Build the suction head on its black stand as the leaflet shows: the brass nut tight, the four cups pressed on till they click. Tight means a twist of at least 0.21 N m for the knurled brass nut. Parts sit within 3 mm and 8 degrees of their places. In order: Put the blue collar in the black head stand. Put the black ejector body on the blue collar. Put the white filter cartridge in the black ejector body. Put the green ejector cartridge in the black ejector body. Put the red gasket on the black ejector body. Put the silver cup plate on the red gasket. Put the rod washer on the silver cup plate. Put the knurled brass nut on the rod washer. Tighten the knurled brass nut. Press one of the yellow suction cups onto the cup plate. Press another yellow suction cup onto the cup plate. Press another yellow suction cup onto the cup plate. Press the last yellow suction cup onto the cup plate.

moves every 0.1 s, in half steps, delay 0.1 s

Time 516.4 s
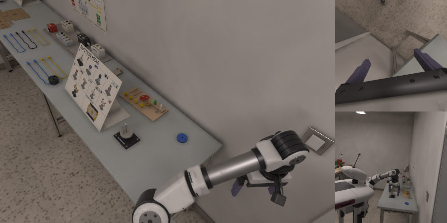C545 R583659328500600500400500492110e507644306

hold
R500496500
R500486500e500486500
R500474500e500472500
R500462500e500460500
R500452500e502456500
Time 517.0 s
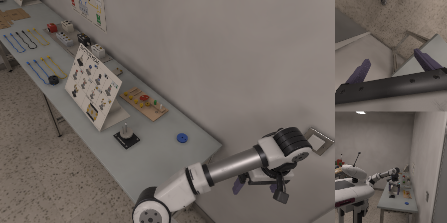C545 R583654328500600500400500492110e507639306

R500444500e504452499
R500450500e502454499
R500456500e500456500
R500458500e500456500
R500458500e500458500
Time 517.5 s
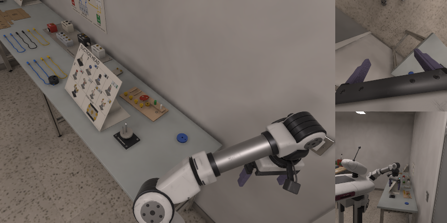C545 R583641328500600500400500492110e507627306

R500460500e500460500
R500460500e500460500
R500460500e500460500
R500460500e500460500
R500460500e500460500
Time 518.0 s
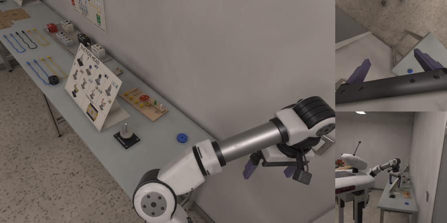C545 R583632328500600500400500492110e508618306

R500462500e500460500
R500462500e500460500
R500464500e498462501
R500472500e495464503
R500484500e496476501
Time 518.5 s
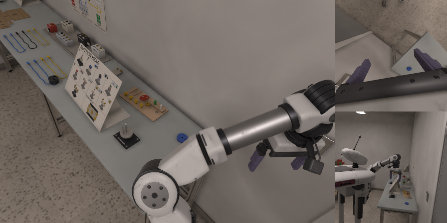C545 R583622328500600500400500492110e507608306

hold
hold
hold
hold
hold
hold
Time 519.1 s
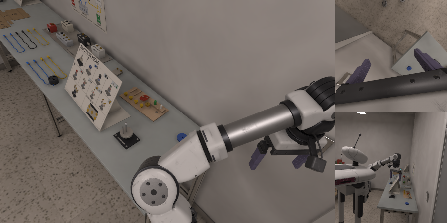C545 R583620328500600500400500492110e507605306

R505496497500502498500
R512490493501506494500
R520484486502510492500e508510516
R528480480501514488500e512516526
R533474473502518484500e517520531
R537466466501522480500e521522534
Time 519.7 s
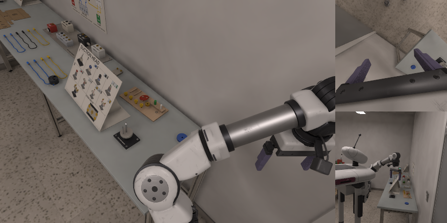C545 R587618325506600501400506499110e508607309

R539460458502526476500e525526539
R538456454500530473500e531530543
R535450449499532469500e538532546
R528444443498536467500e545538550
R521442439495538464500e553542552
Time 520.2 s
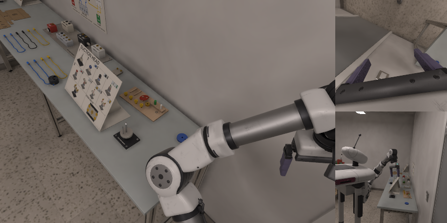C545 R596607314528596497407527523110e516614319

R511440439491540461500e559548554
R498438440490542458500e567554554
R485440445486544455500e576554550
R472442454482544454500e586560546
R463446466482552454500e597558540
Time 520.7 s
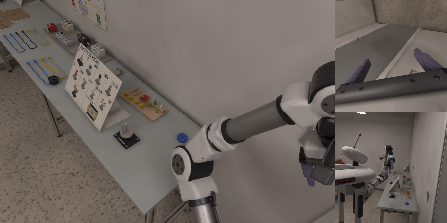C545 R597589297558577472441563550110e536629335

R457450473489568452500e603554532
R452454478499586446500e608544520
R447458489505596437500e617538510
R441466504503598431500
R430482508494596439500e619536492
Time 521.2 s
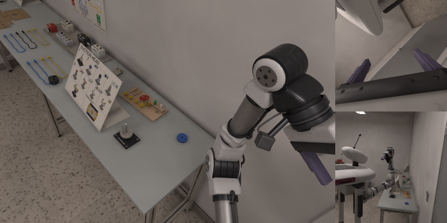C545 R584577292551546427519577562110e565641339

R405504499490594467500e615528483
R387526499495592497500e605518476
R383540516505588512500e600510469
R390552545513584515500e595510464
R404562571519582513500e592510459
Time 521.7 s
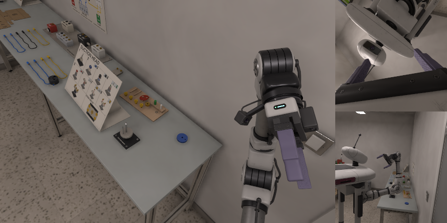C545 R558581296487536407566573519110e592646332

R420574592525576506500e585510455
R426582599533566498500e570494458
R417596595545552486500e556474458
R415608588554538474500e540452462
R431618588556526466500e529446466
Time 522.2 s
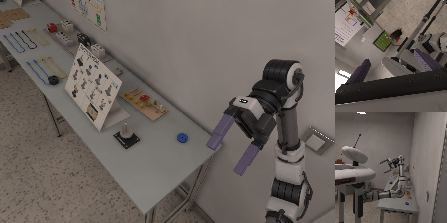C545 R536603319443558442572570501110e608643322

R460620589555516462500e522448468
R489616588551508459500e518450469
R511604581545504460500e516452469
R527592573539500460500e516456469
R538580563534496463500e513464472
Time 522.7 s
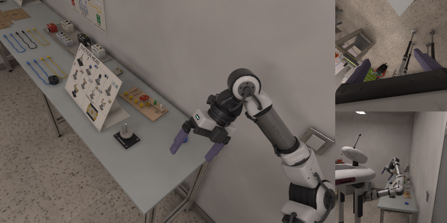C545 R532633342466592479591538516110e613632314

R544566556529494466500e508468477
R544554546522494468500e507472479
R540542537517494471500e504474483
R535530527513496479500e503480486
R526522519510496484500e503488488
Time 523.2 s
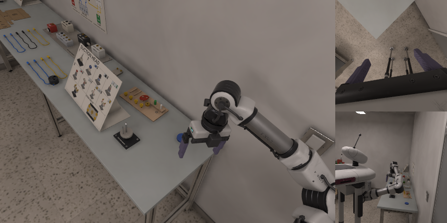C545 R542647353492600496596509525110e615626310

R516512510e501492494
R507506504501498494500
R501500502500500498500
hold
hold
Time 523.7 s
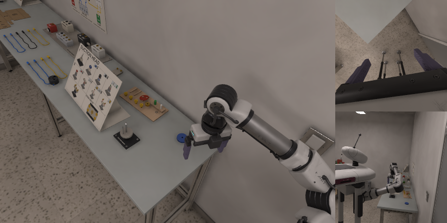C545 R546650356500600500596500527110e615624309

hold
B500501500
B501504499
B503507497
B504511496
B505514495
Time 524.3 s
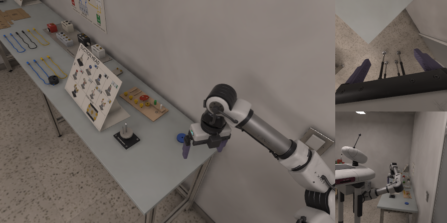C545 R544650357500600500597500526110e613624309

B506518494
B507521493
B508524492
B510526491
B511529490
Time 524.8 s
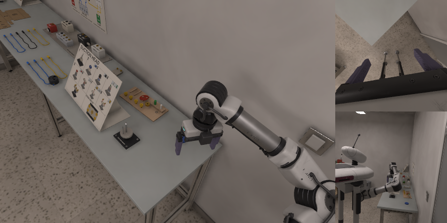C545 R538650360500600500597500524110e605624311

B512532490
B512535489
B513537488
B514539486
B515541486
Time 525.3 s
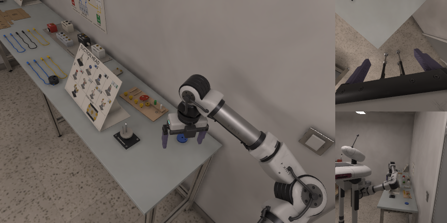C545 R528650365500600500598500520110e594624313

R500502500 B515542486
B516543486
B516545485
B517546484
B517546484
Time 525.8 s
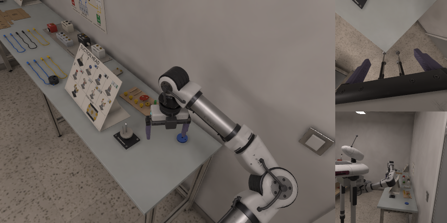C545 R514650373500600500599500515110e578624318

B517547484
B517547484
B517547484
B516546485
B516545485
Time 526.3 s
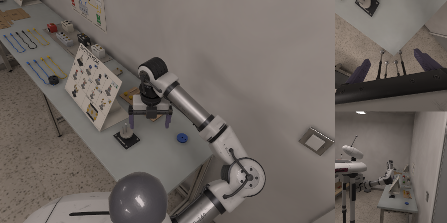C545 R498650383500600500600500509110e556624325

B516544485
B516543485
B515542486
B515541487
B514539487
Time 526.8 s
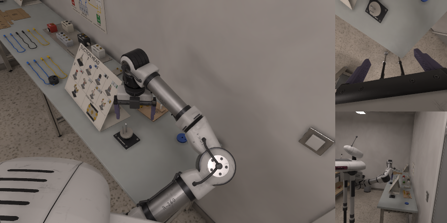C545 R485650393500600500600500504110e540624331

B513536488
B512533488
B511531489
B510529490
B509526492
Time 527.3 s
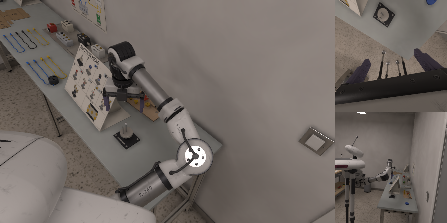C545 R477650400500600500600500500110e531624336

B508523493
B507520493
B506516494
B505513496
B503509497
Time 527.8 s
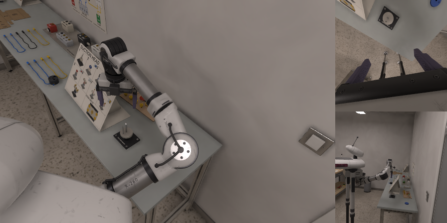C545 R470650406500600500600500497110e522624340

B502506498
hold
B501503499
B503505498
B505509497
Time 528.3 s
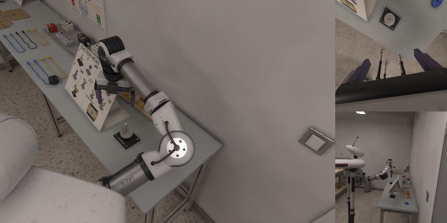C545 R469650407500600500600500496110e521624341

B508512496
B510516494
B513520492
B515524491
B517527490
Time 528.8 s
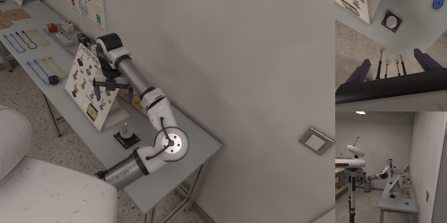C545 R466650413500600500600500494110e515624347

B518529489
B520532488
B522534487
B524537486
B525539485
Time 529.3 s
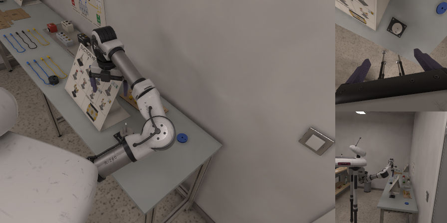C545 R460650424500600500600500490110e508624355

B526541484
B527543484
B528544483
B529545483
B530546483
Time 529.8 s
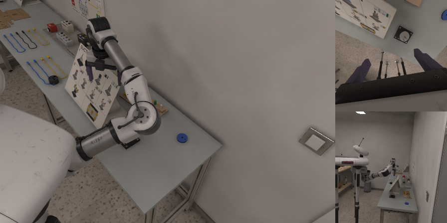C545 R452650440500600500599500485110e496624369

B530546483
B530546482
B529546482
B529546483
B528544483
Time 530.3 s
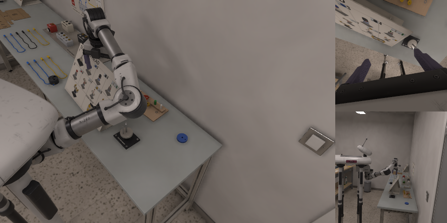C545 R444650461500600500597500478110e482624388

B528543484
B527542484
B526540485
B524538485
B522536486
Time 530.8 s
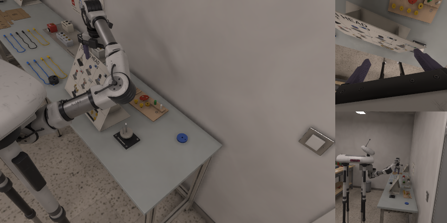C545 R439650478500600500596500473110e474624401

B521533487
B519530489
B517527490
B515525491
B513521492
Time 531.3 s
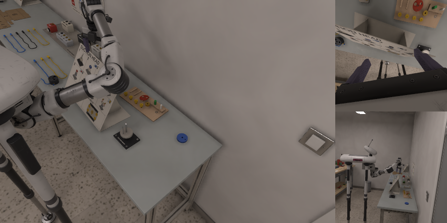C545 R436650492500600500595500468110e467624413

B511518493
B509514495
B507510496
B504506498
hold
